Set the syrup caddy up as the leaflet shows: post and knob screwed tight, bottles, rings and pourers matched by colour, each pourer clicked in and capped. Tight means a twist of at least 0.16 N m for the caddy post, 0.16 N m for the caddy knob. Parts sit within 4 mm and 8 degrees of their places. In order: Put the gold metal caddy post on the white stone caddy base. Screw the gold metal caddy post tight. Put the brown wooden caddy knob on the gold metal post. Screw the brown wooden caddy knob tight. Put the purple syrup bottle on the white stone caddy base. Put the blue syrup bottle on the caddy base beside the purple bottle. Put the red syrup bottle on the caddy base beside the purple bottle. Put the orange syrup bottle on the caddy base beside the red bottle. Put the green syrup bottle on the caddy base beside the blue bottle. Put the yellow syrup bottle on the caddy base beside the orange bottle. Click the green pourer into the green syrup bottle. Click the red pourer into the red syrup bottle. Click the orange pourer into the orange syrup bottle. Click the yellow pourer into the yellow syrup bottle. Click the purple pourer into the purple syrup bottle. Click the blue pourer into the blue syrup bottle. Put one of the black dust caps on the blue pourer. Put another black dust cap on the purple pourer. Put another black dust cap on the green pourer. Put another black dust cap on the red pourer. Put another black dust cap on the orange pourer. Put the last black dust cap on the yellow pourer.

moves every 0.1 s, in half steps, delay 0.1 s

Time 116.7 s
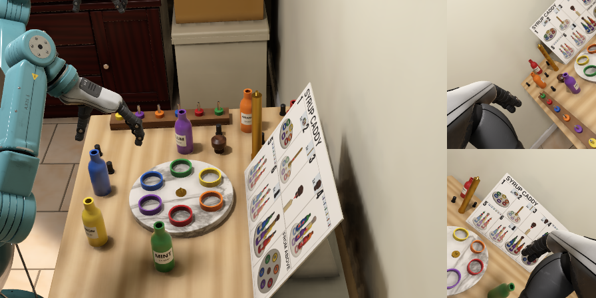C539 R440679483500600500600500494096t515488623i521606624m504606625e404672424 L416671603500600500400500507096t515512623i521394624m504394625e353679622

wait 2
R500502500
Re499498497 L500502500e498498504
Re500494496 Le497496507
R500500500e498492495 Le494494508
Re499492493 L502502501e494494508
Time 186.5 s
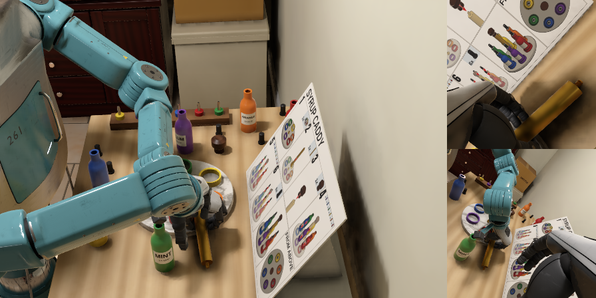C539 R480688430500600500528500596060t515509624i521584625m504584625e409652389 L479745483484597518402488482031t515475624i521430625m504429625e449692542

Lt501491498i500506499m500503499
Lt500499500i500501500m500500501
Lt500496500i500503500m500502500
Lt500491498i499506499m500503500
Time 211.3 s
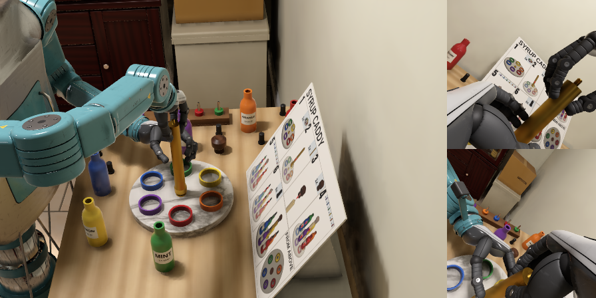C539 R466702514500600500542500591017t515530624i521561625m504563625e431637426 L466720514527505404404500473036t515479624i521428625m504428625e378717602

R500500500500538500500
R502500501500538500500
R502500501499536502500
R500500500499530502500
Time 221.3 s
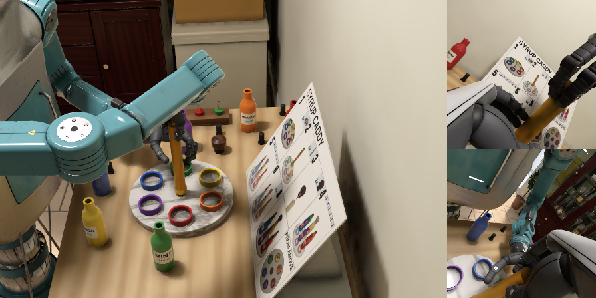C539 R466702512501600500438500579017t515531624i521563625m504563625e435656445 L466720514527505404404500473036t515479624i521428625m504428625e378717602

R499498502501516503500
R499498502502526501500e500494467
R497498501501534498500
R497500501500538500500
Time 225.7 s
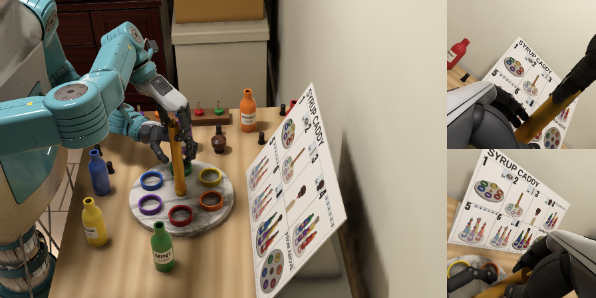C539 R468702513500600500578500438017t517531624i521563625m504563625e435647457 L466720514527505404404500473036t515479624i521428625m504428625e378718602

R499498502500522500500
R500498500500512500500t501517494
hold
hold
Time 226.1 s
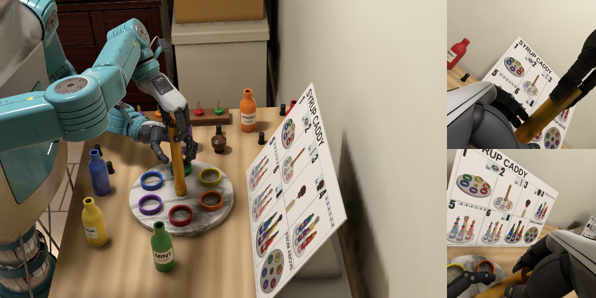C539 R468702513500600500569500427017t517531624i521563625m504563625e434647461 L466720514527505404404500473036t515479624i521428625m504428625e378718602

Rt501509498i500494499m500497499
Rt501500500i500499500m500499500
Rt500499500i500501500m500501500
Rt500499500i500502500m500502500
Rt500498500i500502500m500502500
Rt500498500i500502500m500503500
Rt499492500i500508500m500508500
Rt499489500i500510500m500510500
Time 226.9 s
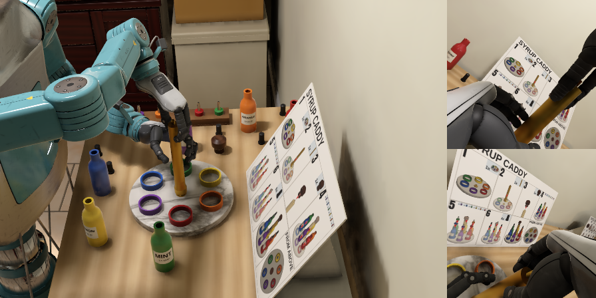C539 R468702513500600500569500428024t517528624i521566626m504567626e434647461 L466720514527505404404500473036t515479624i521428625m504428625e378718602

Rt499491500
hold
hold
hold
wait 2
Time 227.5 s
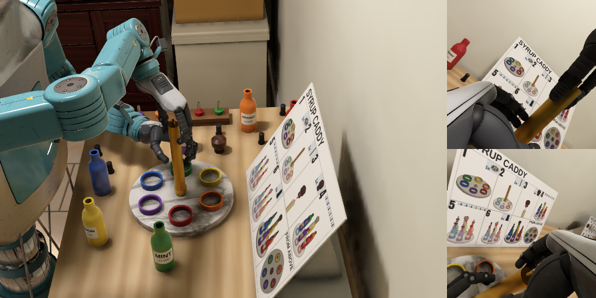C539 R468702513500600500569500428043t515518624i521576626m504576626e434647461 L466720514527505404404500473036t515479624i521428625m504428625e378718602

R498500499
R497500497
R497500497500490500500
R498500499500472500500
R500500500500448500500
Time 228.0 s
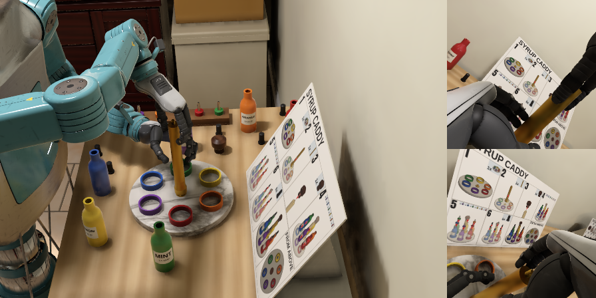C539 R468702513500600500573500431043t515518624i521576626m504576626e434647460 L466720514527505404404500473036t515479624i521428625m504428625e378718602

R501500498499426502500
R501500498501414503500e506506419
R500500500502410501500e503530413 Le498498499
R500500500502408501500
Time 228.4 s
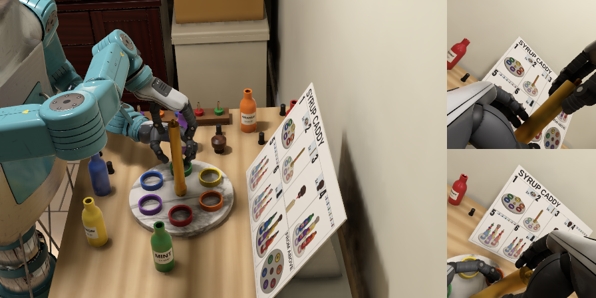C539 R468702513500600500598500479043t515518624i521576626m504576626e435646448 L466720514527505404404500473036t515479624i521428625m504428625e378718602

R500498500500408500500
R500500500500408500500
R500500500502408501500
R501500498502408501500
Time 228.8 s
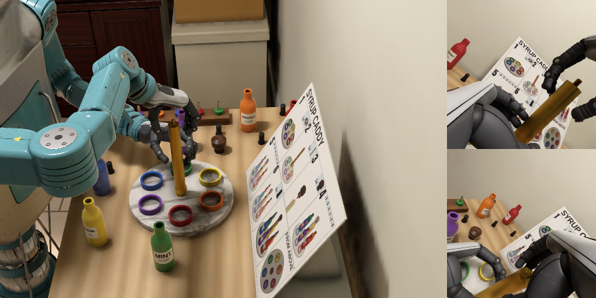C539 R467701514500600499585500553043t515518624i521576626m504576626e433651428 L466720514527505404404500473036t515479624i521428625m504428625e378717602

R501498498502408501500
R501500498502410501500
R502500501500410500500
R502500501500410500500
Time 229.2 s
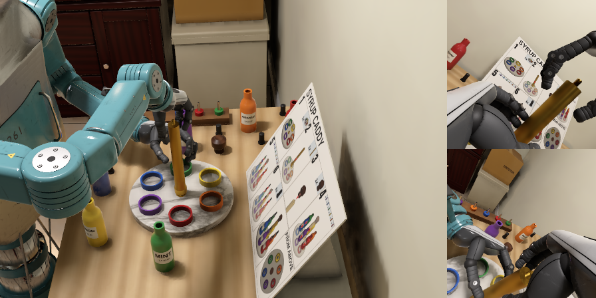C539 R467701513500600500542500591043t515518624i521576626m504576626e432654423 L466720514527505404404500473036t515479624i521428625m504428625e378717602

R501500503500410500500e511522543
R499500502500408500500
R499500502500406500500e512502578
R499502502500414500500e511486582
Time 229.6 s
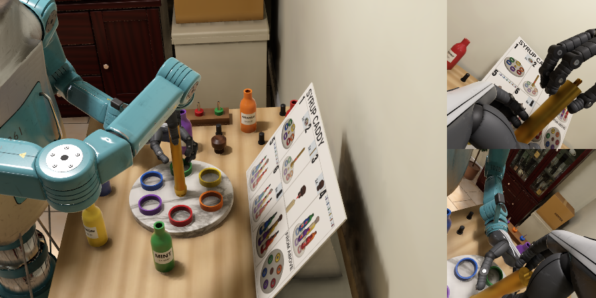C539 R467701513500600500477500597043t515518624i521576626m504576626e434659431 L466720514527505404404500473036t515479624i521428625m504428625e378718602

R499500502500434500500
R500500500500456500500t500505500i500494500m500494500
R499500497t500506499i500496499m500498499
R495500496498494499500t500502500i500498500m500498500
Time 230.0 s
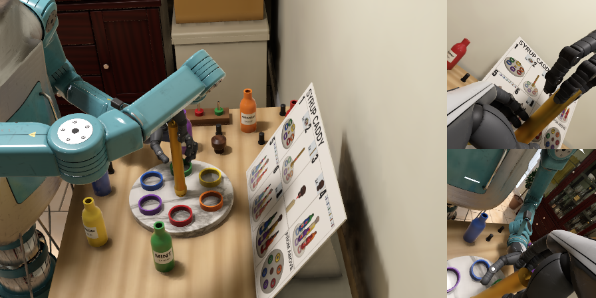C539 R466701513499600501439499579038t516520624i521573626m504573626e435657446 L466720514527505404404500473036t515479624i521428625m504428625e378718602

Rt500502500i500498500m500499500
R501500498t500508499i500493499m500496499
Rt500499500i500499500m500499500
Rt500506499i500496499m500497499
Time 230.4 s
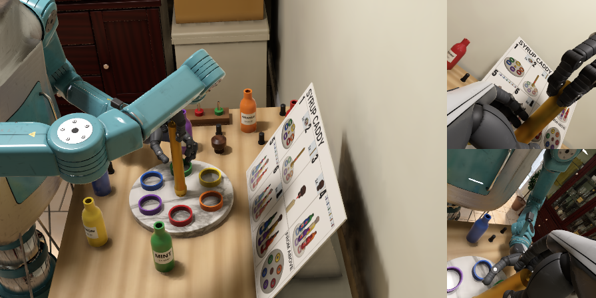C539 R466701513500600500438500578029t516526624i521568625m504571625e435657446 L466720514527505404404500473036t515479624i521428625m504428625e378718602

Rt499499501i500500501m500499501
Rt500502500i500496500m500496500
Rt500502501m500496501
Rt500504500i500495500m500495500
Ri500496500m500495500
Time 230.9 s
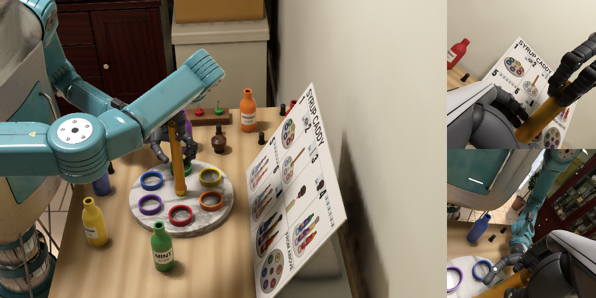C539 R466701513500600500438500578024t515527624i521565625m504567626e435657446 L466720514527505404404500473036t515479624i521428625m504428625e378718602

Rt499500500i500496500m500494500
Rt500499500i500499500m500495500
Rt500503499i500498499m500499499
Rt501512497i500494498m500498498
Rt501516496i500492497m500497498
hold
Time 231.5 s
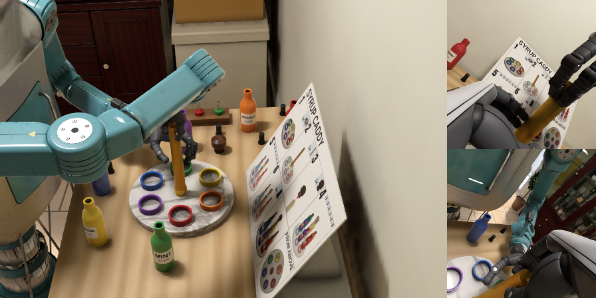C539 R466701513500600500438500578017t515530624i522562625m504563625e435657446 L466720514527505404404500473036t515479624i521428625m504428625e378718602

Ri499492497m501495498
hold
Rt501514496i499491498
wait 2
R499500502500508500500t501515496i499491497
R497502501500518500500t501516495
R497502501500526500500i499490497
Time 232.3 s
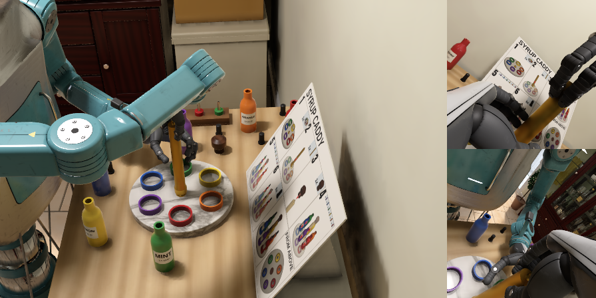C539 R466701513500600500440500580017t515529624i521561625m504563625e435657445 L466720514527505404404500473036t515479624i521428625m504428625e378718602

R499502502500532500500t502518495m500494498e497496459
R500502500502536501500t503519494i500490496
R500502500502538501500i500489496
R499502502500538500500
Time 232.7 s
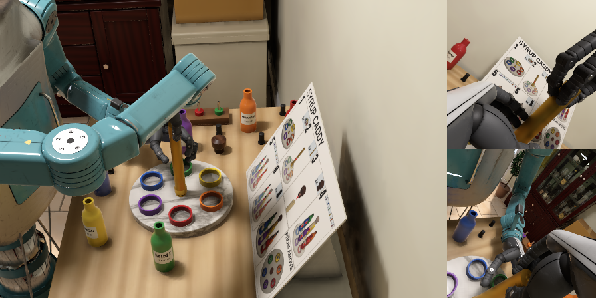C539 R466701513500600500459500591017t514529624i521561625m504562625e435657438 L466720514527505404404500473036t515479624i521428625m504428625e378718603

R499500502500538500500
R499500502500538500500
R499500502500538500500
R499500502500538500500e492480474
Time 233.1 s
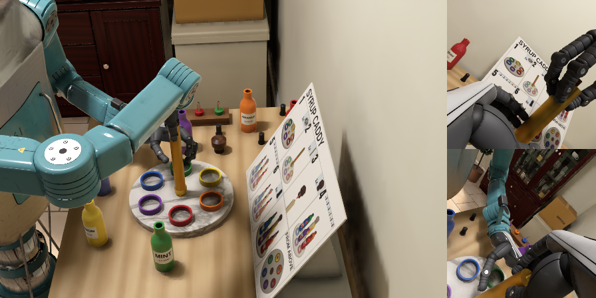C539 R466701513500600500486500599017t514530624i522560625m504563625e434656430 L466720514527505404404500473036t515479624i521428625m504428625e378718603

R499500502500536500500
R499500502500536500500
R502500501500538500500
R500500500500538500500t505519494e495470487
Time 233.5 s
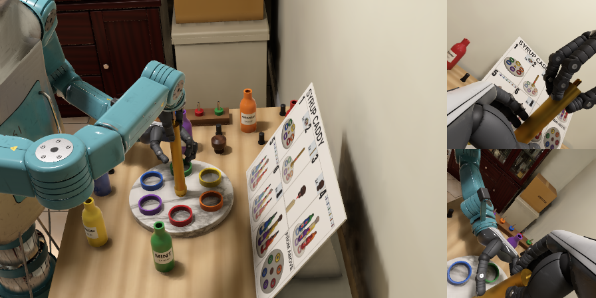C539 R466701514500600500513500599017t514530624i522560625m504563625e433652426 L466720514527505404404500473036t515479624i521428625m504428625e378717602

R499500502501538498500
R499500502500538500500
R500500500502538501500
R500500500500538500500e498472504
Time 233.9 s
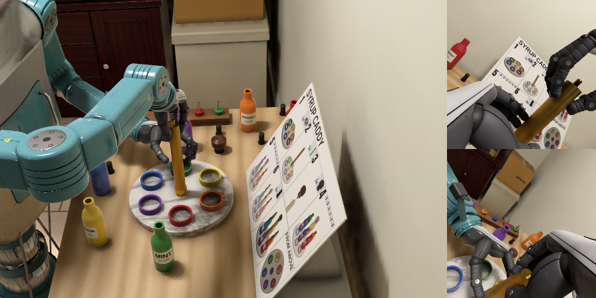C539 R466701514500600500540500592017t515530624i522560625m504563625e432646424 L466720514527505404404500473036t515479624i521428625m504428625e378717602

R500500500500538500500
R501500503500538500500
R502500501500536500500
R499500502500530500500
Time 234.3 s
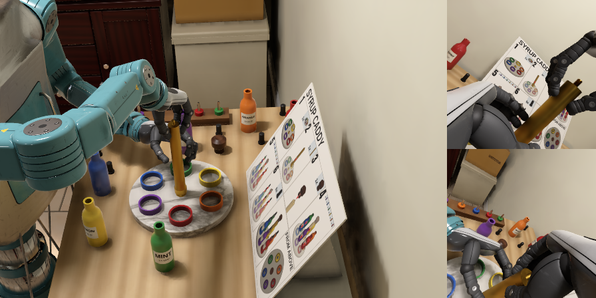C539 R467701514500600500563500577017t516530624i522561625m504563625e432641425 L466720514527505404404500473036t515479624i521428625m504428625e378718602

R499500502500522500500e501490512
R499500502500512500500
hold
hold
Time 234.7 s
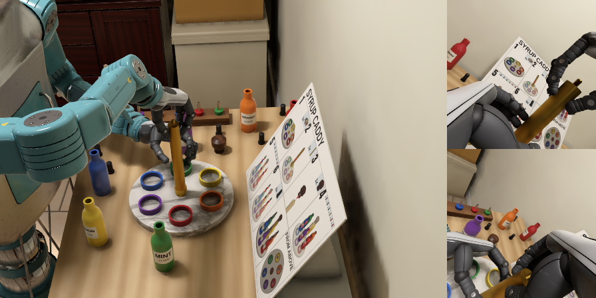C539 R467701514501600500575499566017t516530624i522561625m504563625e432639427 L466720514527505404404500473036t515479624i521428625m504428625e378718602

R500500500500508500500
R500500500500516500500
R499500502500526500500
R500500500500534500500
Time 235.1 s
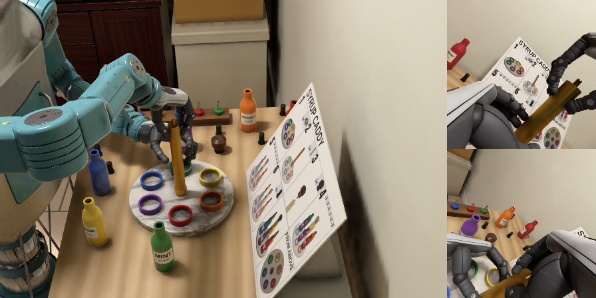C539 R467701514501600500579499561017t516530624i522561625m504563625e432639428 L466720514527505404404500473036t515479624i521428625m504428625e378718602

R500500500500538500500
R499500502500538500500e503488528
R497500501500538500500
R497500501500538500500
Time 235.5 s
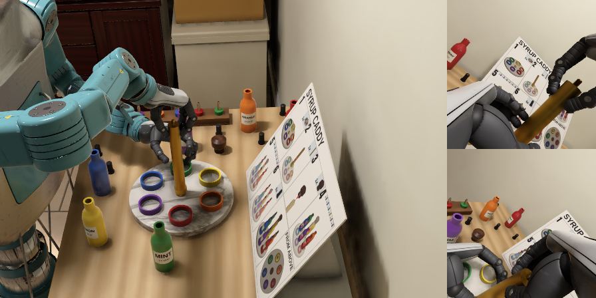C539 R467701514500600500592499539017t516530624i522561625m504563625e433638433 L466720514527505404404500473036t515479624i521428625m504428625e378717602

R499500502499538502500m500493497
R499500502499536502500e505508531
R499500502500536500500e507522528
R499500502500538500500e508532530
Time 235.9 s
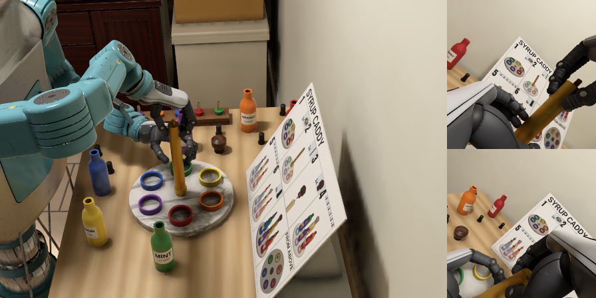C539 R468701514500600500600500509016t516530624i522561625m504563625e434639440 L466720514527505404404500473036t515479624i521428625m504428625e378718602

R499500502500538500500e506536529
R499500502500538500500e505534531
R499500502500538500500
R499500502499538502500
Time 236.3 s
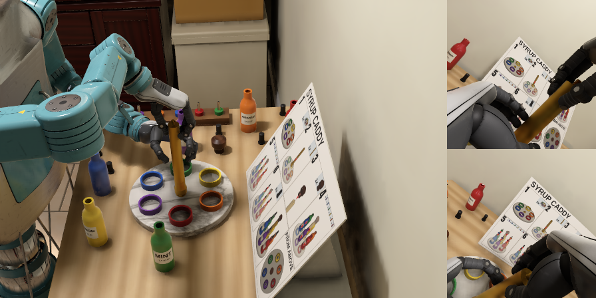C539 R468701514501600500599499484016t516530624i522561625m504563625e435645445 L466720514527505404404500473036t515479624i521428625m504428625e378717602

R499500502499538502500
R500500500500538500500
R500500500500538500500
R500500500499536502500
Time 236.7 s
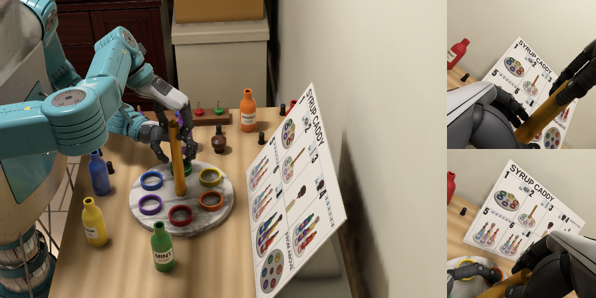C539 R468701514501600500589500455016t516530624i522561625m504563625e435647453 L466720514527505404404500473036t515479624i521428625m504428625e378718602

R500500500499536502500
R498500499500536500500
R498500499500530500500t502516495i499490496
R497500501500522500500t502518494i498488496
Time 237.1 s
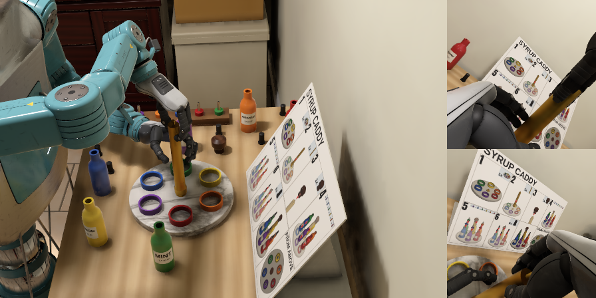C539 R468702513500600500576500435016t516530624i522561625m504563625e434648458 L466720514527505404404500473036t515479624i521428625m504428625e378718602

R497500501500512500500
hold
hold
R497500501499500502500t501509498i500493498m501496499
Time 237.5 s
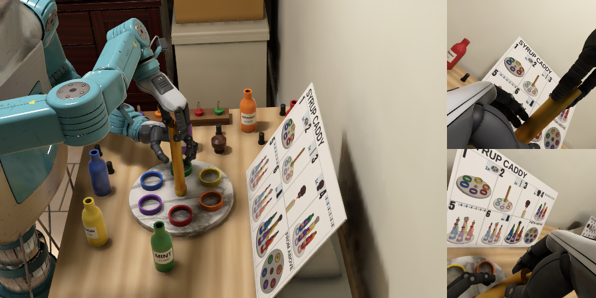C539 R468702513501600500569500427016t516531624i521562625m503563625e434649461 L466720514527505404404500473036t515479624i521428625m504428625e378718602

Rt500499500i501500500m500499500
Ri500501500m500501500
Rt500498500i500501500m500502500
Rt500498500i499502500m500502500
Rt500497500i499502500m500502500
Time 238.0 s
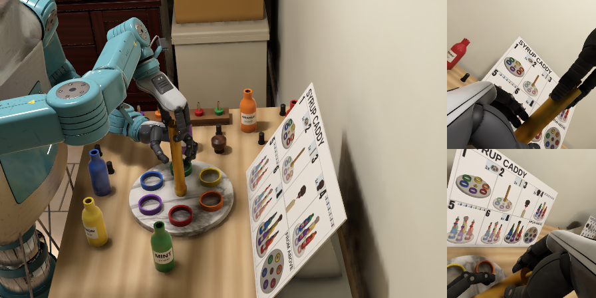C539 R468701513500600500569500427021t516529624i521565626m503565626e434649461 L466720514527505404404500473036t515479624i521428625m504428625e378718602

Rt499492500i500509499m500509499
Rt499490500i500513499m500512499
Rm501509499
Ri500505500m501504500
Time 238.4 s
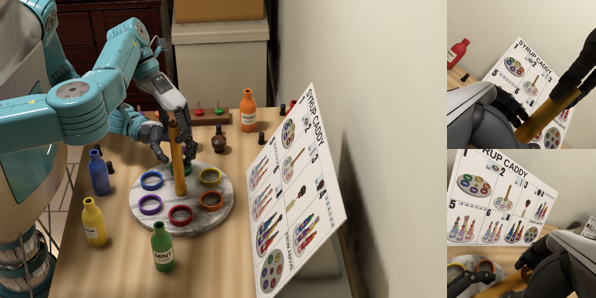C539 R468702514500600500569500428039t515521624i521575625m503575625e434649461 L466720514527505404404500473036t515479624i521428625m504428625e378718602

Ri500500501
Ri500498500
R501500498
R498500495
R497500497500490500500
R498498499500472500500
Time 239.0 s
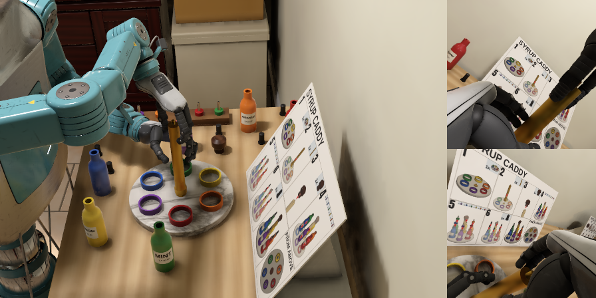C539 R468702513500600500569500428044t515518624i521576625m504577625e434649461 L466720514527505404404500473036t515479624i521428625m504428625e378718602

R500498500500448500500e505484456
R501500498500426500500
R501502498500412500500
R500502500502408501500e503516413
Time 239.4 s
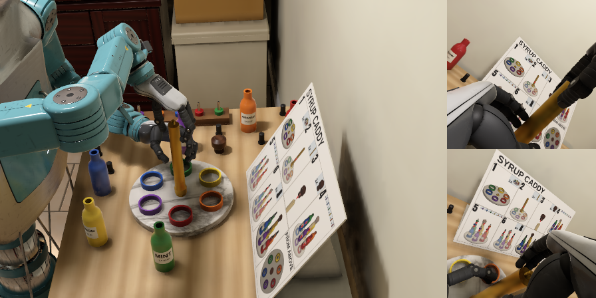C539 R468701513500600499590500456044t515518624i521576625m504577625e435647452 L466720514527505404404500473036t515479624i521428625m504428625e378717602

R500500500502408501500
R500500500500408500500
R500498500500408500500
R500500500501410503500
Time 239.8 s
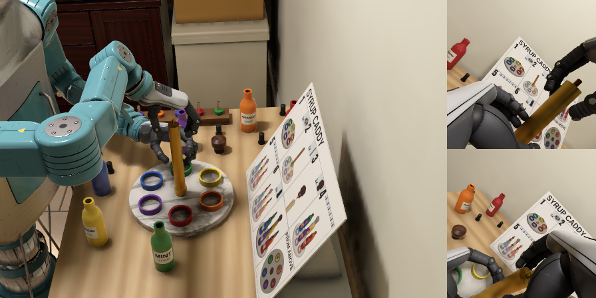C539 R468702514500600499598500522044t515518624i521576625m504577625e435649434 L466720514527505404404500473036t515479624i521428625m504428625e378718602

R500500500501408503500e488508450
R502500501502408501500
R503500499502410501500
R502500501502412501500
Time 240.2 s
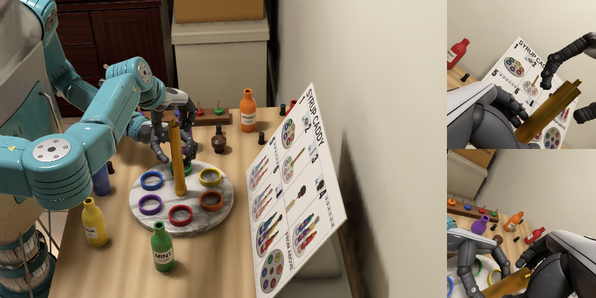C539 R467702514500600499562501578044t515518624i521576625m504577625e432651424 L466720514527505404404500473036t515479624i521428625m504428625e378717602

R503500499502410501500
R500500500500408500500e510528540
R500500500500408500500
R499500502500406500500e513502577
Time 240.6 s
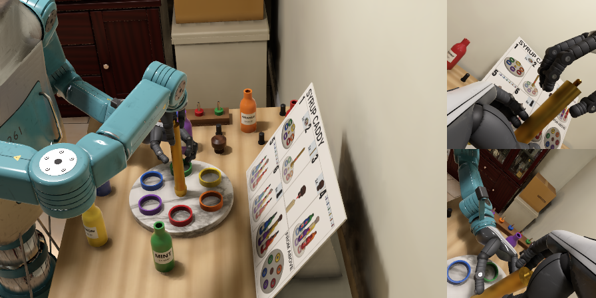C539 R467702513500600500494500600044t515518624i521576625m504577625e434659431 L466720514527505404404500473036t515479624i521428625m504428625e378718602

R499500502500414500500e511478582
R499498502501434498500
R500500500501456498500t500505500i500496500m500496500
R497502497
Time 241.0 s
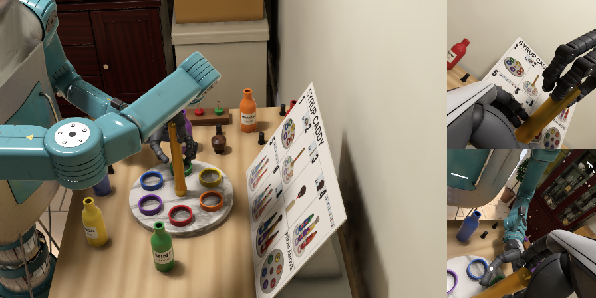C539 R466701513500600501445499584044t515518624i521576625m504577625e436656443 L466720514527505404404500473036t515479624i521428625m504428625e378718602

R497500497i500496500m500495500
R499500497498500499500t500501500i501500500m499500500
Rt500506499i500496500m500498500
R500500500t500499500i500501500m500501500
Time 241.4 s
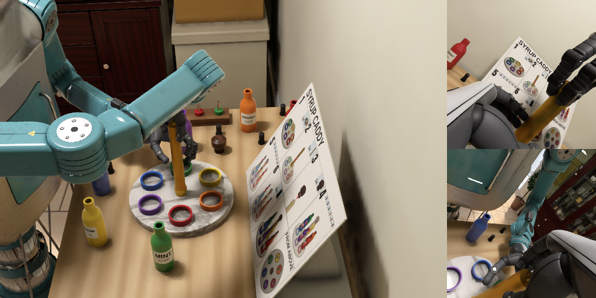C539 R466701513500600501438500578035t515522624i521572625m504572625e436656446 L466720514527505404404500473036t515479624i521428625m504428625e378718602

Rt500506499i500496499m500497499
Rt500499500i500499500m500498500
Rt500502501i500497501m500496501
Rt500502501i500498501m500497501
Ri500496500m500495500
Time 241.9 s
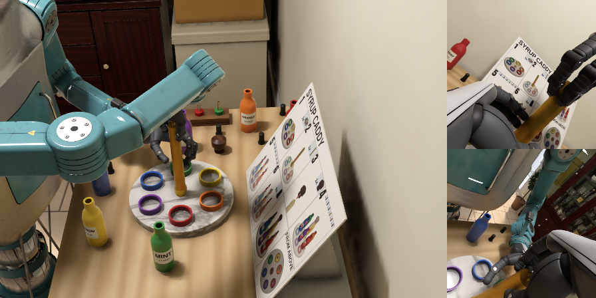C539 R466701513500600500438500578029t515525624i521569625m504570625e436656446 L466720514527505404404500473036t515479624i521428625m504428625e378718602

Rt500504500i500494500m500494500
Rt500505500m500495500
Rt499500500i500495500m500495500
Ri500494500m500497500
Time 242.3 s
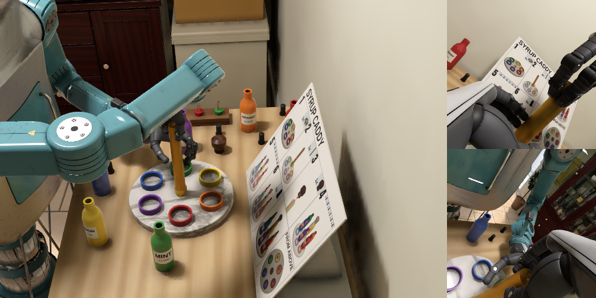C539 R466701513500600500438500578021t516528625i521564626m504564626e436656446 L466720514527505404404500473036t515479624i521428625m504428625e378718602

Rt500507498i500495499m500498499
Rt501516496i500492497m500496498
Rt501517495
Rt501515496i499493497
Rt501515496i499491497m500495498
hold
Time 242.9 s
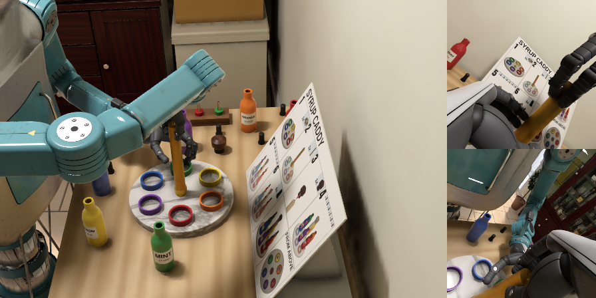C539 R466701513500600500438500578017t515530624i521562625m504563625e436656446 L466720514527505404404500473036t515479624i521428625m504428625e378718602

hold
R499500502500508500500e500492491
R499500502500516500500
R499500502500526500500
R499500502500534500500
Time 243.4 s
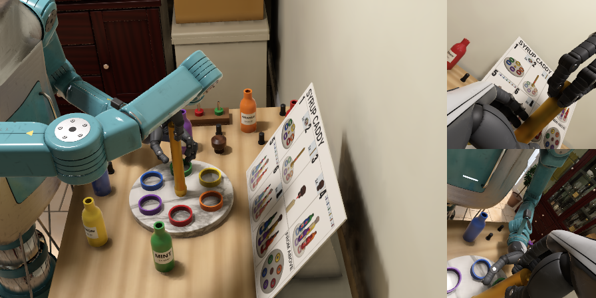C539 R466701513500600500444500583017t515530624i521561625m504563625e435655444 L466720514527505404404500473036t515479624i521428625m504428625e378717602

R500500500502538501500
R500500500502538501500
R497500501500538500500
R497502501500536500500
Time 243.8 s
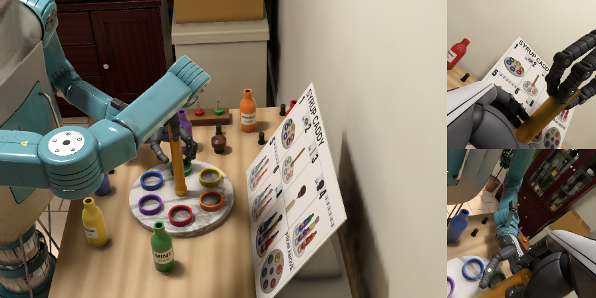C539 R466701513500600500469500595017t515530624i521561625m504563625e435656435 L466720514527505404404500473036t515479624i521428625m504428625e378717602

R499502502500536500500e495482469
R500500500500538500500t503516495m501494498
R500500500500538500500t504515496i499492498
R500502500502538501500
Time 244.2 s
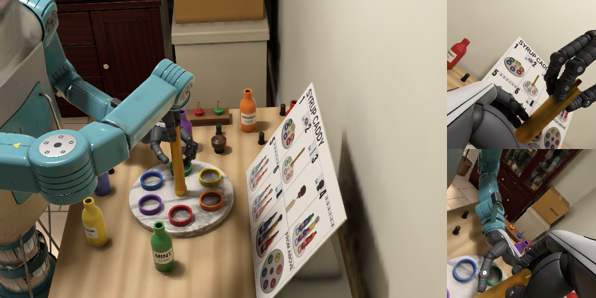C539 R466702513500600500496500600017t514530624i521561625m504563625e434652429 L466720514527505404404500473036t515479624i521428625m504428625e378718602

R500500500500538500500
R499500502500538500500t503516496i499491497
R499500502500538500500t503517495i499490496m500493497
R500500500500536500500t502515496i499491497e494462495
